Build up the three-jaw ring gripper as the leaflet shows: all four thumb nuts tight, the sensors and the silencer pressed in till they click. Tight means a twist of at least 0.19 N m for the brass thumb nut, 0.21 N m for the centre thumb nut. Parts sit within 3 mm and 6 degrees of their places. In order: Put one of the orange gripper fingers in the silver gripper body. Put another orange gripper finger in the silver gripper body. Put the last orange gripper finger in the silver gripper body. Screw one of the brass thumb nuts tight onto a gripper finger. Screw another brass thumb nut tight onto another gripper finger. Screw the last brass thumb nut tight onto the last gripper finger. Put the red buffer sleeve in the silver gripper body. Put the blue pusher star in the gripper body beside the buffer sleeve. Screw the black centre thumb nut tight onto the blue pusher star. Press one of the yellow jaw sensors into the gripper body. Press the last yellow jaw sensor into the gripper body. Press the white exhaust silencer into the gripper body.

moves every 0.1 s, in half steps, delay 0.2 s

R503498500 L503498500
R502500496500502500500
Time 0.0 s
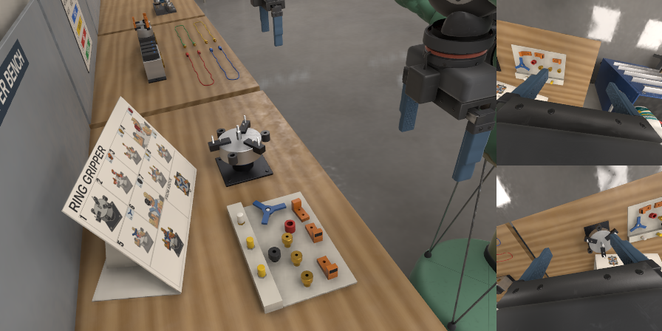C537 R507584498500600500524500403110e574550603 L554576351500600501524501403110e661541285

R503504490500506500493
R505514477500512500500
R506526464500518500485
R506538447500526500500
R508548431500534500490e465488451
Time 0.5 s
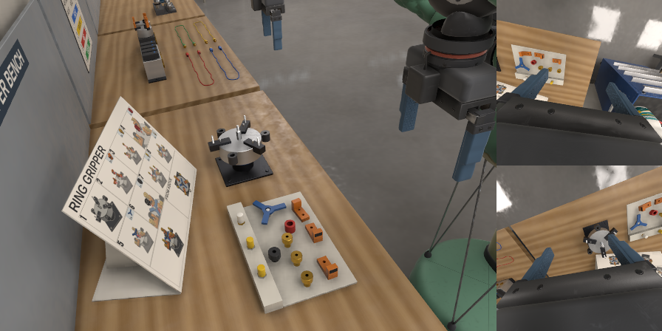C537 R508586494500600500517500401096e573550602 L555576352500600501524500403110e661541285

R508558418500540500500e459484438
R511566409500546503490e453488430
R511572401498550501500e449492421
R511572401500550500490e449494414
R510570403500550500500e450496408
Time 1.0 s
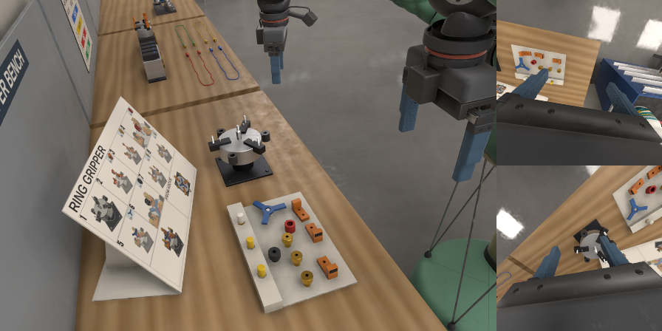C537 R510602473500600500480500402075e565546589 L554576351500600501524501403110e661541285

R510572403498550501490e450498405
R510572403498550501500e451502403
R511574401498552501490e452506394
R511576404498550501500e457510394
R510572410498546501494e461516396
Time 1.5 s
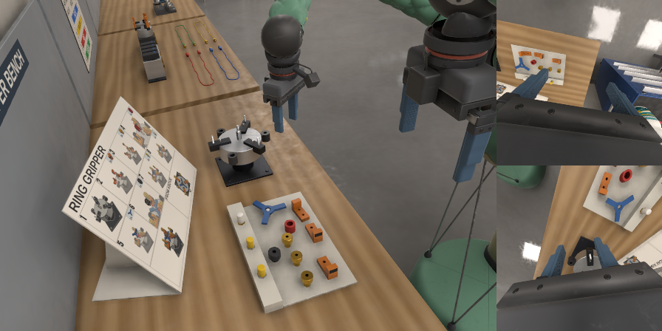C537 R512623445500600501437501422046e553543566 L555576351500600501524501403110e661541285

R508572418498542501500e464522403
R507568434498534501497e468526417
R507560451498526501500e473526431
R505550465498520501500e478526445
R504538478498512501500
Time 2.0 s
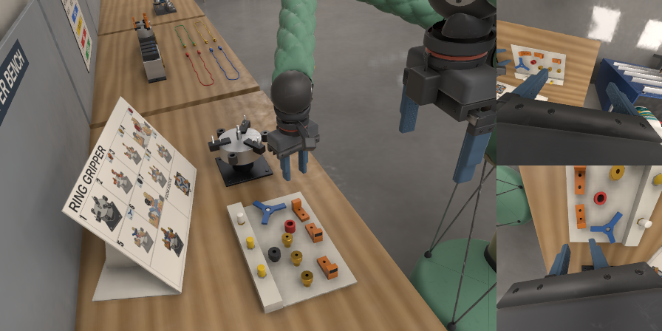C537 R514643423500600501412501452036e544545541 L554576351500600501524501403110e661541285

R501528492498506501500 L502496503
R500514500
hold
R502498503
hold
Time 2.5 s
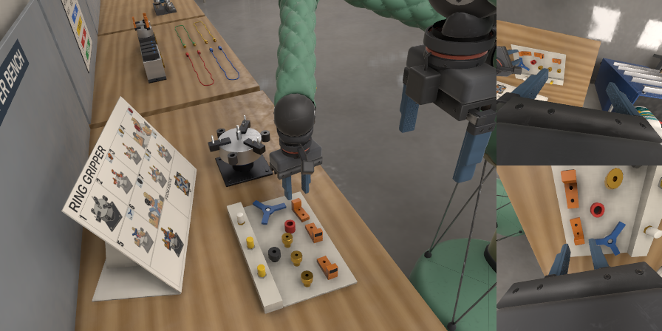C537 R514652418500600500409500459036e542549534 L555576351500600501524501403110e661541285

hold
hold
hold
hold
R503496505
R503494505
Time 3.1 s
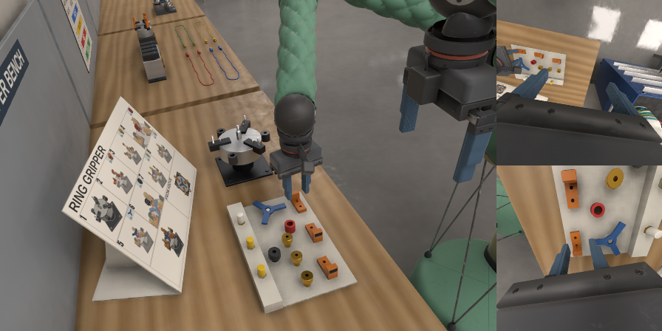C537 R514652419500600500409500459036e541549534 L555576351500600501524501403110e661541285

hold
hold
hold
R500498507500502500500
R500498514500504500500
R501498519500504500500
